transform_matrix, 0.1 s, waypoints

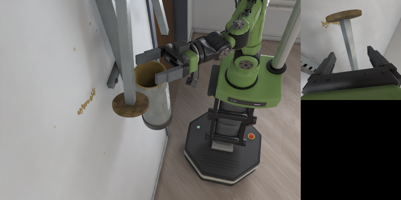R 435 -278 1651, 66 -70 25, 66 71 24, 94. Camera 864 -101 2265, -47 -21 -86, -24 96 -11
matrix: 0.349 0.661 0.664 0.435 -0.003 0.709 -0.705 -0.278 -0.937 0.244 0.250 1.651; gripper: 0.094

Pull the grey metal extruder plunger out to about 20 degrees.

matrix: 0.335 0.666 0.667 0.413 0.003 0.707 -0.707 -0.250 -0.942 0.239 0.235 1.641
